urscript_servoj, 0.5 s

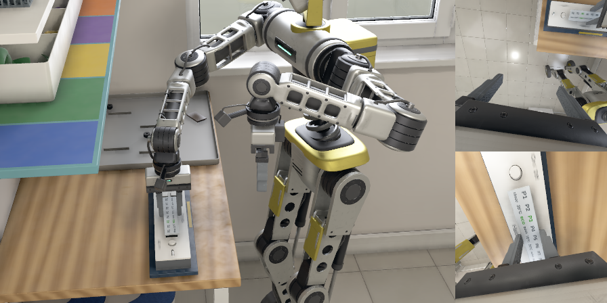R joints 76 -14 -98 44 84 -77 -13, 481 104 70, 0 0 -100, 96 -28 0, 35. L joints 109 80 -88 111 -79 108 -172, 358 380 319, 0 0 -100, -42 -91 0, 110. Torso joints 479. Base. Camera 894 1469 1075, -33 -80 -51, -92 39 -1
servoj([1.3329, -0.2488, -1.7098, 0.7728, 1.4686, -1.3507, -0.2356]) # right
rq_move(174) # right
servoj([1.8986, 1.3927, -1.5392, 1.9353, -1.3818, 1.8805, -3.0058]) # left
rq_move(0) # left
set_torso([0.479])
set_base([0.000, 0.000, 0.0000])

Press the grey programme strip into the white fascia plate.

servoj([1.3217, -0.2498, -1.7111, 0.7609, 1.4634, -1.3388, -0.2354]) # right
rq_move(253) # right
set_base([0.000, 0.000, 0.0005])
